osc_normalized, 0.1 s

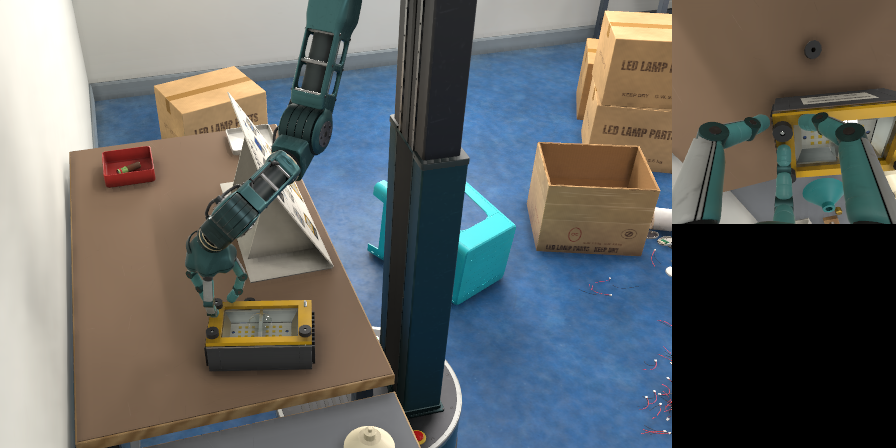R 405 263 98, -1 0 -100, -67 74 1, 40, tips 0 -28 152, 25 14 153, -25 14 153. Base. Camera 463 1443 1117, -20 -79 -58, -97 25 0

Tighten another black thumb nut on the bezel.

[0.000, 0.000, 0.000, -0.001, -0.002, 0.327, 0.45, 0.000, 0.000, 0.000, 0.000, 0.000, 0.000, 0.000, 0.000, 0.000, 0.000, 0.000, 0.000]
